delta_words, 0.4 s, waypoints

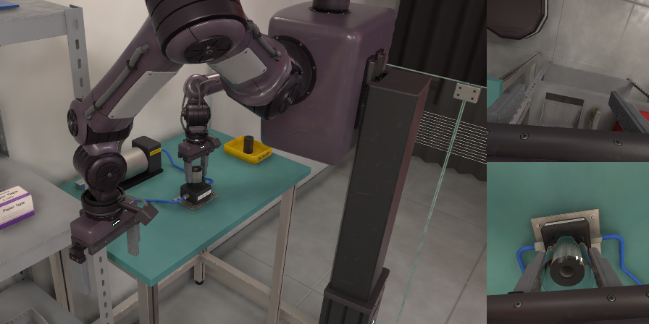R -103 742 1275, 0 100 0, -66 0 -75, 55. L -203 574 646, 0 100 0, -50 0 -87, 110. Base. Camera 831, 3 47 88, 100 -6 0

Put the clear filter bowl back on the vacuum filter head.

R down 1 cw 5 close 9 L right 0 tipaway 0 B500500500
